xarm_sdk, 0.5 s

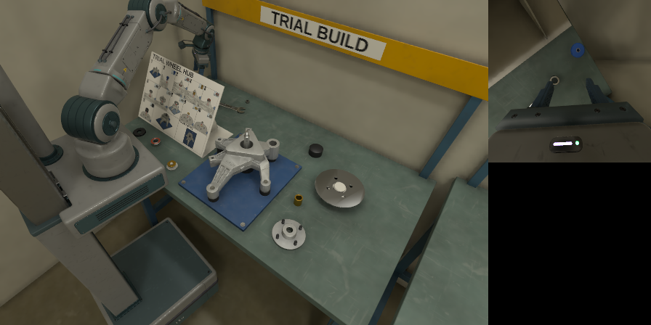R 631 348 136, -10 23 -97, 38 91 18, 64. Base. Camera -64 -734 882, 46 50 -73, 74 -67 1
arm.set_servo_cartesian([630.6, 348.0, 135.9, 169.6, -10.4, 159.4])
arm.set_gripper_position(496)
base.move(0.0, 0.0, 0.0)

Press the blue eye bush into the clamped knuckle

arm.set_servo_cartesian([593.3, 402.3, 88.1, 179.1, -24.5, 124.3])
base.move(0.1, 0.0, 0.0)
